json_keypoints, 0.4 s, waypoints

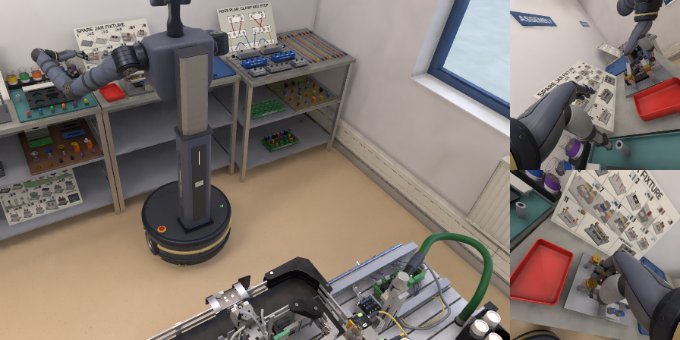R 457 117 89, 0 -1 -100, 99 -15 0, 10, tips 11 30 125, 18 64 126, 7 45 69, -10 42 62, -21 41 55. L 582 329 143, 15 -48 -86, -25 83 -50, 96, tips 15 12 123, 21 -106 124, 4 -106 125, -13 -107 122, -28 -104 102. Base. Camera -1597 701 1247, 61 -45 -65, -53 -84 8
{"right": {"points": [457.0, 118.0, 209.5, 442.3, 119.4, 89.5, 471.8, 115.1, 89.5], "thumb": [10.7, 29.9, 124.8], "index": [18.4, 64.2, 125.8], "middle": [6.7, 45.4, 69.2], "ring": [-10.2, 41.8, 62.0], "little": [-21.1, 40.7, 55.5]}, "left": {"points": [563.9, 386.4, 246.6, 567.0, 376.6, 113.7, 596.4, 280.8, 172.0], "thumb": [15.0, 12.0, 123.1], "index": [21.1, -105.7, 124.2], "middle": [4.0, -106.2, 125.3], "ring": [-12.5, -106.9, 121.5], "little": [-28.1, -104.4, 102.2]}, "base": [0.0, 0.0, 0.000]}

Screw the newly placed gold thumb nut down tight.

{"right": {"points": [456.7, 118.4, 211.0, 439.0, 120.3, 91.0, 474.2, 115.1, 91.0], "thumb": [14.9, 24.7, 124.6], "index": [15.1, 69.7, 125.7], "middle": [6.7, 45.4, 68.4], "ring": [-10.2, 41.8, 62.2], "little": [-20.8, 40.7, 55.4]}, "left": {"points": [563.6, 385.9, 246.8, 566.7, 376.1, 114.0, 596.1, 280.3, 172.3]}, "base": [-0.2, 0.0, 0.001]}
